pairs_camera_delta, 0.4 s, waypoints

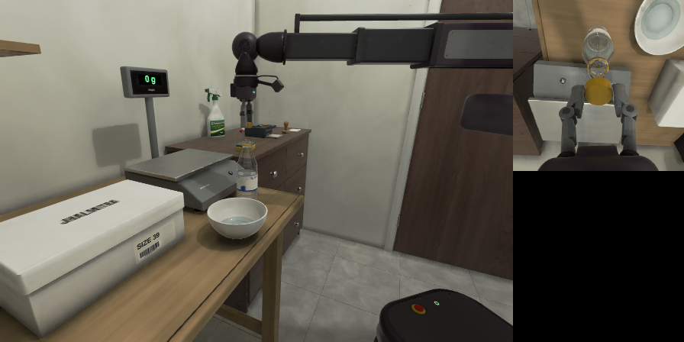R -28 -138 741, 0 95 30, -33 28 -90, 30. Camera 358, 1 -95 -31

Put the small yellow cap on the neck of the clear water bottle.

position x=+0 y=+22 z=+7 grip=-30
